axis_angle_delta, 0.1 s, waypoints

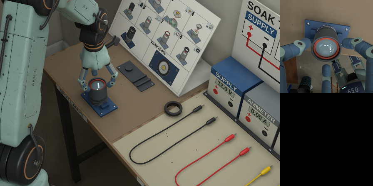R 413 -94 101, 0 0 -100, -92 -40 0, 63, tips 0 -39 147, 34 20 147, -34 20 147. Base. Camera -595 -373 1169, 67 9 -73, 14 -99 0

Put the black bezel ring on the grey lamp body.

position: 0.0 -0.2 0.2; gripper: 6.5; thumb: 0.0 -0.3 0.0; index: 0.3 0.1 0.0; middle: -0.3 0.2 0.0
base: 0.0 0.0 0.0
